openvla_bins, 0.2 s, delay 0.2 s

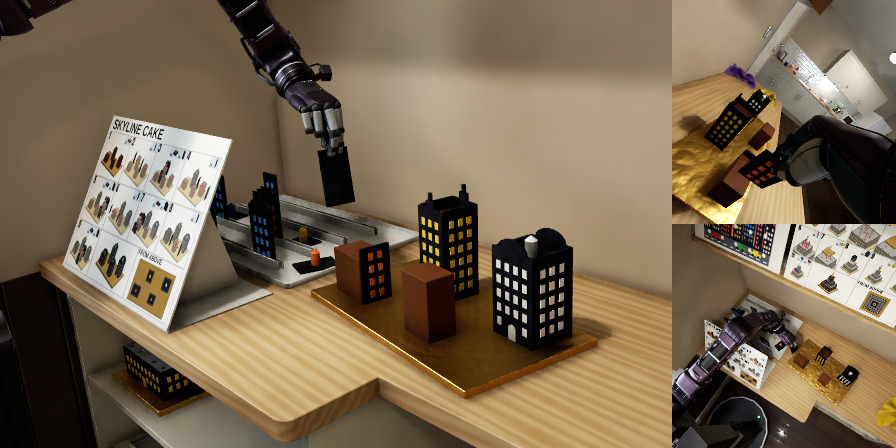R -5 -114 1181, 20 98 8, 46 -2 -89, 0, tips 13 32 104, 20 44 106, 5 45 105, -8 35 50, -18 34 45. Base. Camera 486, -8 -95 -31

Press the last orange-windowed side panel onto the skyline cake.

130 152 136 129 129 127 0 128 128 128 128 128 128 128 128 128 128 128 128 128 128 128 128 128 128
